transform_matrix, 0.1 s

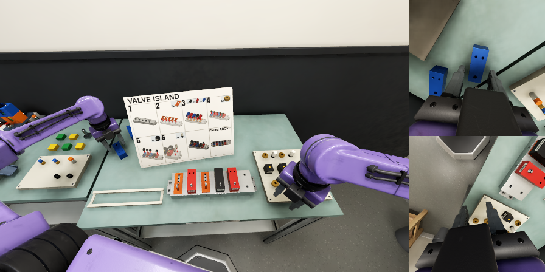R 343 -168 150, 0 0 -100, 57 82 0, 39. L 451 514 52, 0 0 -100, -82 57 0, 50. Base. Head 14 49. Camera 126 19 607, 64 16 -75, 25 -97 0
right matrix: -0.822 0.569 0.001 0.343 0.569 0.822 -0.002 -0.168 -0.002 -0.001 -1.000 0.150; gripper: 0.039
left matrix: -0.572 -0.821 -0.005 0.451 -0.821 0.572 0.000 0.514 0.003 0.004 -1.000 0.052; gripper: 0.050
base: 0.000 0.000 0.000
head: 0.249 0.848

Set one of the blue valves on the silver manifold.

right matrix: -0.823 0.569 0.001 0.343 0.569 0.823 -0.002 -0.168 -0.002 -0.001 -1.000 0.149
left matrix: -0.571 -0.821 -0.004 0.452 -0.821 0.571 0.000 0.515 0.002 0.003 -1.000 0.035
